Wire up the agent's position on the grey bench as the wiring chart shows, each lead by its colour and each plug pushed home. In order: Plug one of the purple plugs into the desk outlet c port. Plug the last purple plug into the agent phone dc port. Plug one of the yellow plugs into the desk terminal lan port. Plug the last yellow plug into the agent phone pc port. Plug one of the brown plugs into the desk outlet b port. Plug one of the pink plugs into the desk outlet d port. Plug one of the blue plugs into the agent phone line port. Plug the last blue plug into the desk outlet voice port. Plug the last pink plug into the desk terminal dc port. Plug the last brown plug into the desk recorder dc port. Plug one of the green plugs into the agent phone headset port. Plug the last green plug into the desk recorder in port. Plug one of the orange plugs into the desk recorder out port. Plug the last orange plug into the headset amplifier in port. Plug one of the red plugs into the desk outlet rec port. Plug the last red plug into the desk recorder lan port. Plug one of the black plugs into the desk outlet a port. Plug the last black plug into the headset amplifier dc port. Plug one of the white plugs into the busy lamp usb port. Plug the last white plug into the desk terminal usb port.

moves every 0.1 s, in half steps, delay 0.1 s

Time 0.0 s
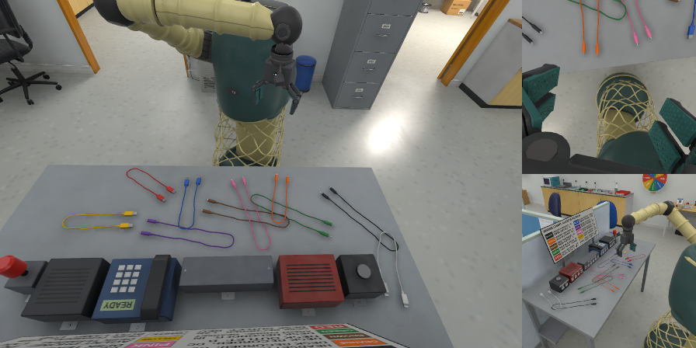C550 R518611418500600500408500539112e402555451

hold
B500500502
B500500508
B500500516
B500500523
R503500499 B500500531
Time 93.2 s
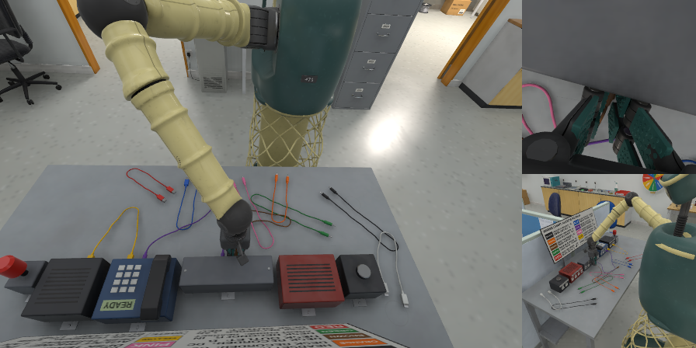C550 R489683324499600501400499498011e431540385

R503500499
R502500501
R502500501498500499500
hold
R502500501
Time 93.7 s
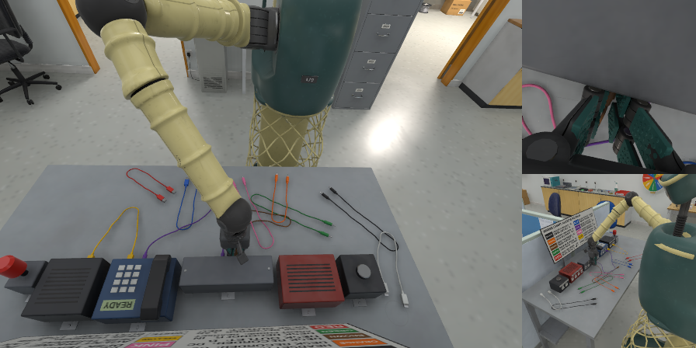C550 R489683324500600500400500498011e431540385

hold
hold
R502500501500500500514
R502500501500500500512
hold
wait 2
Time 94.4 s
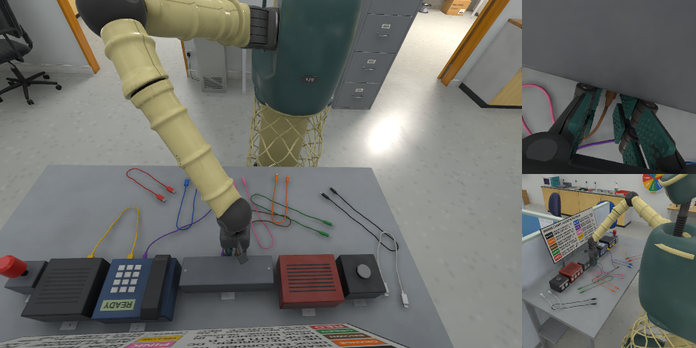C550 R489683324500600500400500497023e431540385

hold
R500482504
R499464513500496500500
R497458526500484500500e475474527
R494462538500472500505
R494474543500466500500
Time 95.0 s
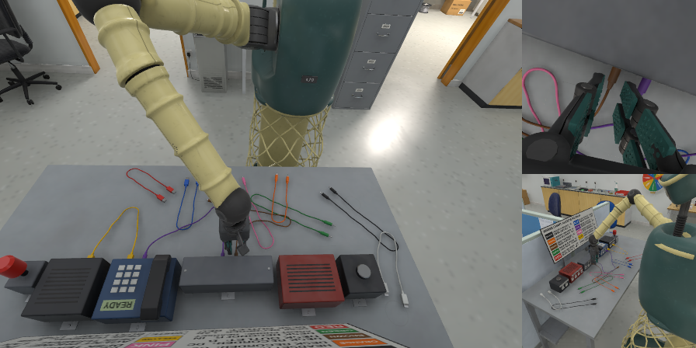C550 R488675330500600500401500486023e426534390

R497484540500464500500e472490523
R497490540502462501497
R496492539502462501500
R498494536500462500500
R500498532500462500500e479502516
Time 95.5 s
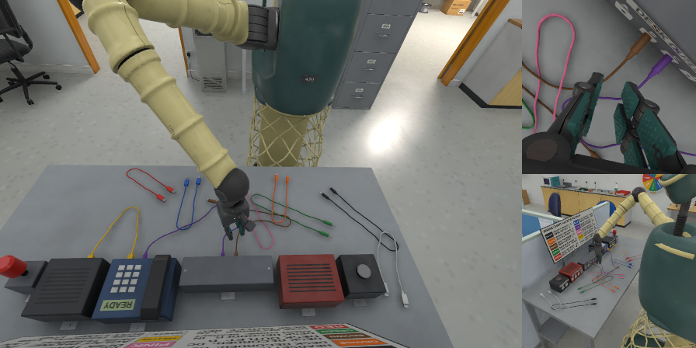C550 R487672340500600500412500452026e420532396

R499500530502462501500
R498502527502462501500
R502500524500462500500
R500500523500462500500e484506512
R500500523500462500500
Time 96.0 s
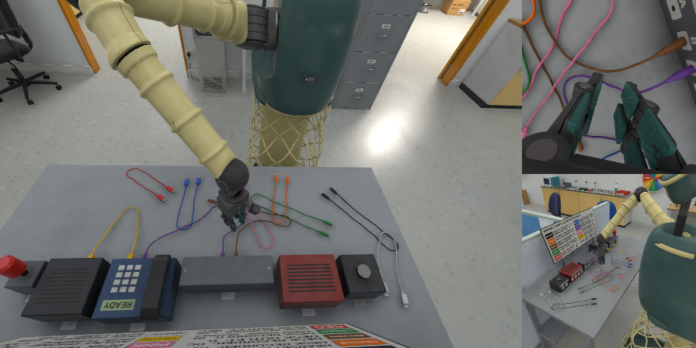C550 R487673347500600500435500424026e416532399

R499502522500462500504
R500502523500462500500
R502504524502462501500e487506506
R500502523502462501497
R498502524500462500500
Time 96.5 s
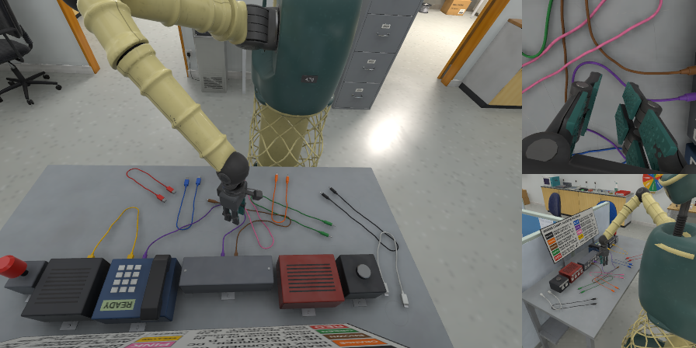C550 R487673354500600500466500406029e413533401

R499502522500462500500
R499504522500462500500e488506509
R500502523500462500500
R498502524500462500500
R499500522500462500500
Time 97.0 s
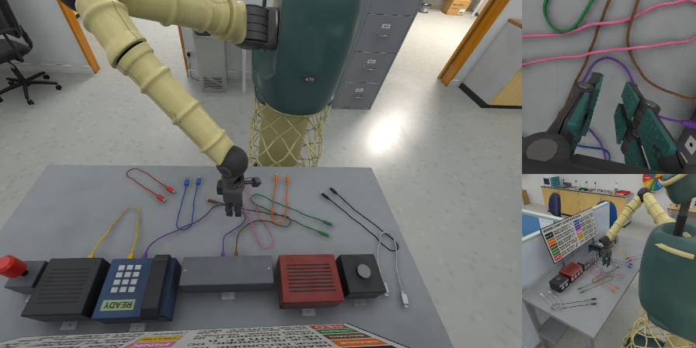C550 R486674360500600500502500400027e411533403

R500500523500462500500e489504510
R499500522500462500500
R499502522502462501504
R501502522502462501500
R503502523500462500500e493502505
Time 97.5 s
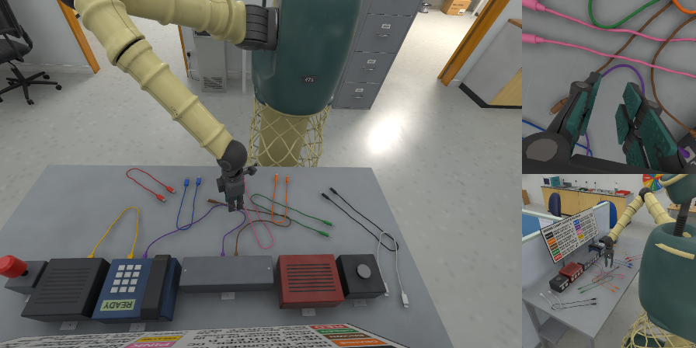C550 R486675366500600500538500408031e409533405

R503502523500462500497
R500502523500462500500
R499502522500462500500e493500508
R500502523500462500500
R499502525500462500500
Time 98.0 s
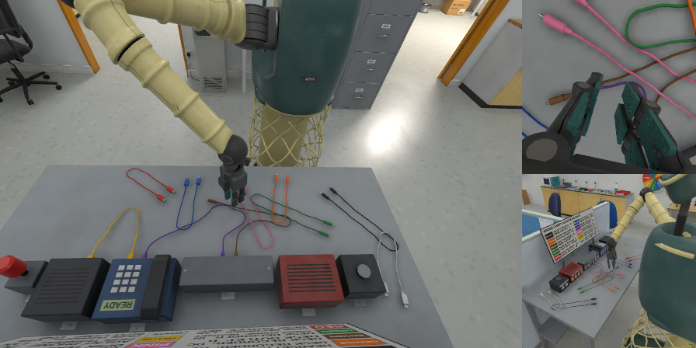C550 R485675372500600500568500427027e407533407

R500500523500462500500
R502498524500464500500e496498507
R500498523502462501500
R499502522502462501500
R499504522500462500504e497498505
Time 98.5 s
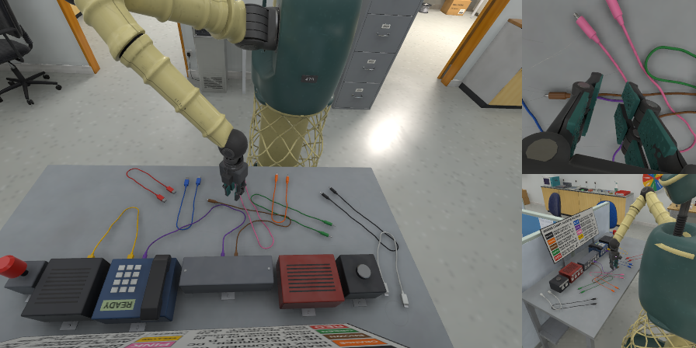C550 R485675379500600500590500456027e407531408

R500504523500462500500
R500502523500462500500
R502500524500462500500e501494503
R502500524500462500497
R500500523500462500500
